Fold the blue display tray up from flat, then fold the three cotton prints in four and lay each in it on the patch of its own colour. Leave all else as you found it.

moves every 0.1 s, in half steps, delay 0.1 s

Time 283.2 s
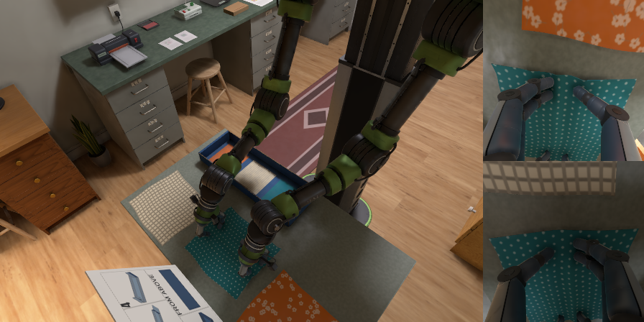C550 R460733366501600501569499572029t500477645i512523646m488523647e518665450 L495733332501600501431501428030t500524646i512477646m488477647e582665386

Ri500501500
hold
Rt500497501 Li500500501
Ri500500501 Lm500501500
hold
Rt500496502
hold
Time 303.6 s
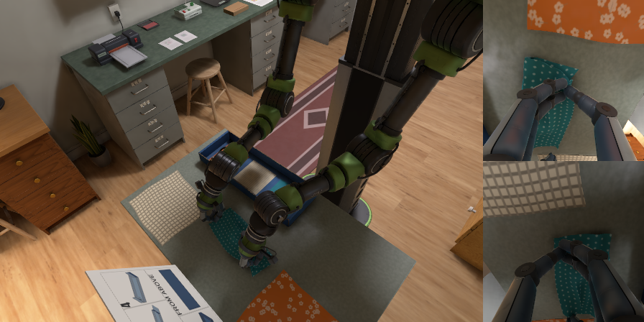C550 R462724374493600495578509562000t500495646i512502647m488503647e526670461 L496724335493600494428491431000t500509645i512497646m488498646e589669391

Rm500501500 L509482508
hold
Ri500500499 L501496502
Rt500501499
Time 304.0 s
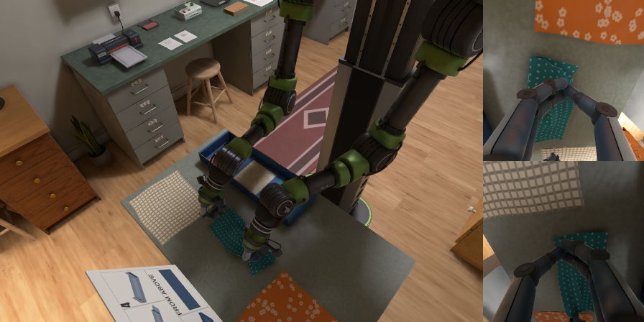C550 R462722374491599493578512562000t500494646i512504647m488504647e527671462 L497722336491599492428488431000t500509645i512497646m488498646e591670393

Rt500502499i500499499m500499499
Rm500498499
Rt500502499i500498499
hold
Rt500502499
Rt500502499
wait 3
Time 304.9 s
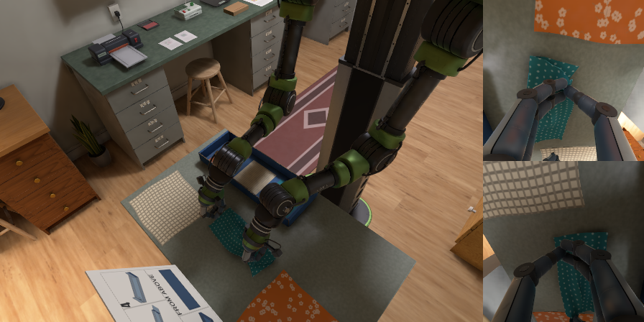C550 R462722374491599493578512562000t500495645i512504646m488504646e527671462 L497721336492599492428489431000t500509645i512497646m488498646e591670393

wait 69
R504502499500498497500t500500499i500500499m500500499
R506508495503498495500t500492501i500508501m500508501
R508512494505498493500t500483501i500517501m500517501
R509516492506498492500t500481501i500519501m500519501
R510516494506498492500t500487500
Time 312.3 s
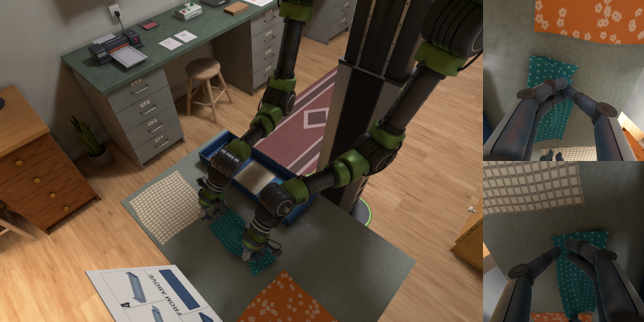C550 R463723373494600495577508563019t500481646i512517647m488517647e526670461 L497721336492599492428489431000t500509645i512497646m488498646e591670393

R510516494508498491500
R509516492508498491500
R509516492506496492500
R508516494506496492500
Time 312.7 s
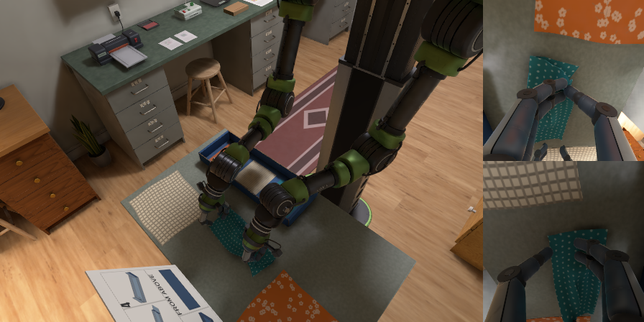C550 R464726372499600499577501564032t500475646i512524647m488524647e524669457 L497721336492599492428488431000t500509645i512497646m488498646e591670393

R507518496505498493500
R506524498
R504526499
R503520500
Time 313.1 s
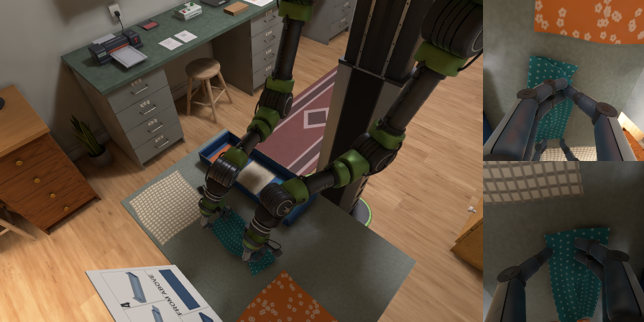C550 R465731371502600501576498565032t500475646i512524647m488524647e523668456 L497721336492599492428489431000t500509645i512497646m488498646e591670393

hold
hold
hold
hold
hold
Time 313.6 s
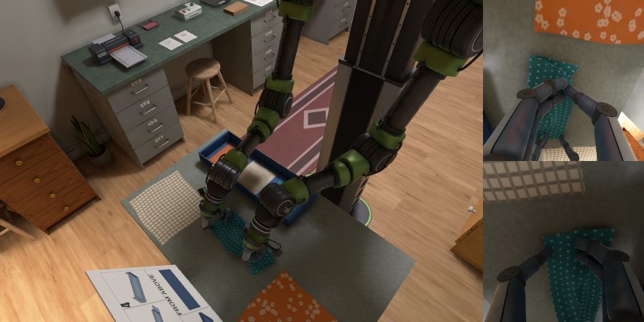C550 R465732371502600501576498565032t500475646i512524647m488524647e523668456 L497721336492599492428489431000t500509645i512497646m488498646e591670393

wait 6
R501500502
R501506502
R501512502
R501512502
R501512502
R501512502
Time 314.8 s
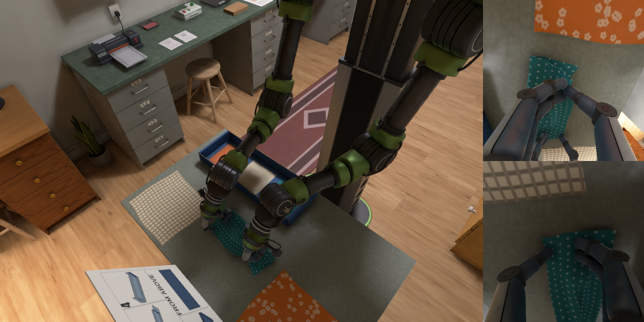C550 R465733371502600501576498565032t500475646i512524647m488525647e523668455 L497721336491599492428488431000t500509645i512497646m488498646e591670393

R501510502m500499500
Ri500499500 L500500500
R501508502m500499500
hold
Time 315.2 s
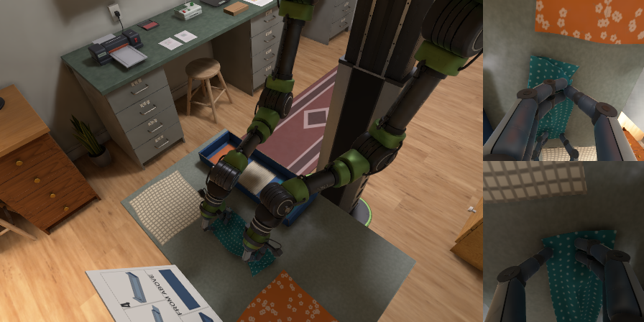C550 R465733371502600501576498565032t500475646i512524647m488525647e523668455 L497721336491599492428488431000t500509645i512497646m488498646e591670393

R503506503t500499500
Ri500499500m500498500
hold
hold
Rt500499500
hold
Rt500499500
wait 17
Rt500503500i500496500m500495500
Rt500504500i500495500
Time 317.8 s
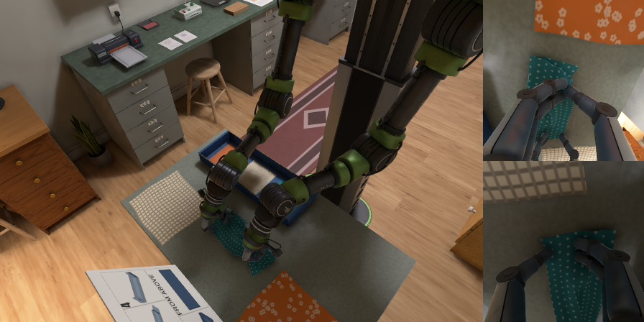C550 R465733371502600501576498565031t500475645i512523646m488523646e523668455 L497721336491599492428488431000t500509645i512497646m488498646e591670393

Rt500505500
Rt500505500i500496500m500495500
Rt500505500i500496500
Rt500505500i500496500m500496500
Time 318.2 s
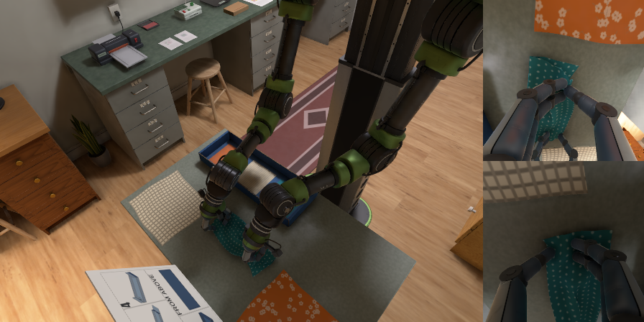C550 R465733371502600501576498565021t500481645i512518646m488518646e523668455 L497721336491599492428488431000t500509645i512497646m488498646e591670393

R503508503t500505500i500496500m500496500
Rt500505500i500496500m500496500
R503506503t500505500m500496500
Rt500505500i500496501m500496501
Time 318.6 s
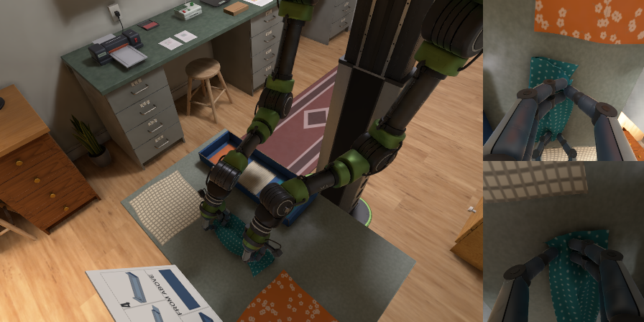C550 R465733371502600501576498565014t500484646i512515646m488515646e523668455 L497721336491599492428488431000t500509645i512497646m488498646e591670393

Rt500506500m500496501
Rt500506499i500496500m500495500
Rt500507499i500495500m500494499
Rt500506500i500495500m500494500
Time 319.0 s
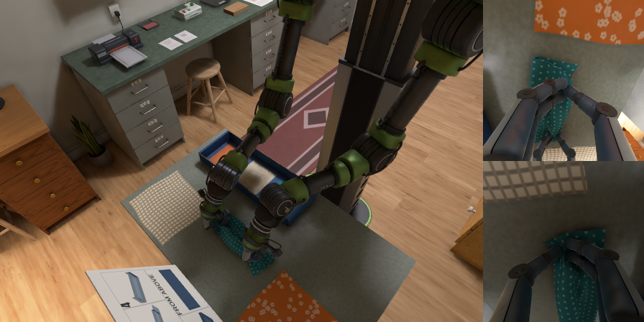C550 R465733371502600501576498565005t500489646i512511646m488512647e523668455 L497721336491599492428488431000t500509645i512497646m488498646e591670393

Rt500505500
Rt500501499i500495500m500499500
Ri500494500
hold
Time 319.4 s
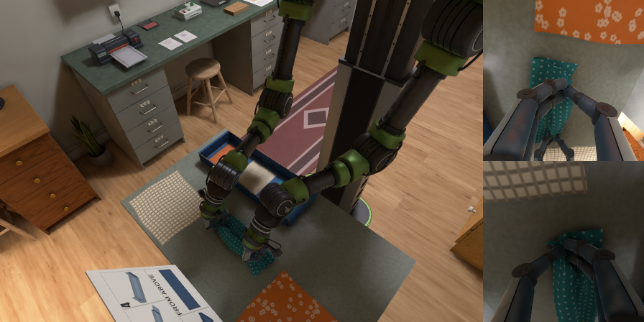C550 R465733371502600501576498565002t500490646i512507647m488510647e523668455 L497721336491599492428488431000t500509645i512497646m488498646e591670393

R501506504t500504499i500499499m500498499
Rt500507497i500497498m500495498
Rt500510496i500495497m500493498
hold
hold
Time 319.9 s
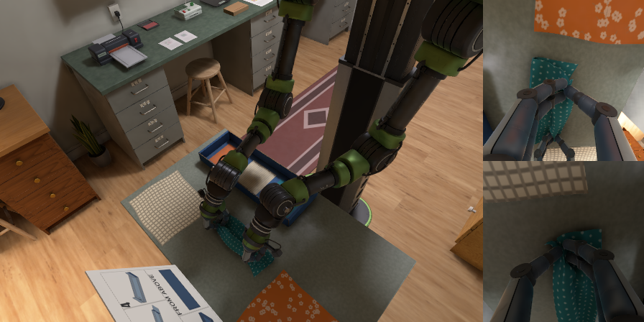C550 R465733371502600501576498565000t500491646i512507646m488509647e523668455 L497721336491599492428488431000t500509645i512497646m488498646e591670393

R503506503
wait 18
R501494504500502500500
R502488506
R502478509498502504500
R502468509495502507500
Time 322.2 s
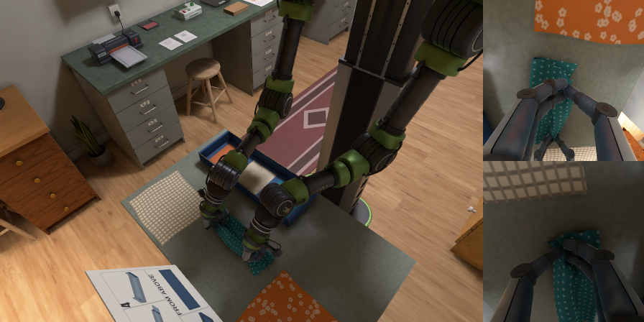C550 R465732371502600501576498564000t500492645i512507646m488509647e523668456 L497722336492599492428489431000t500509645i512497646m488498646e591670393

R501460507491502511500i500494498
R501458510489500512500
R501456510489500515500
R498458510489500515500
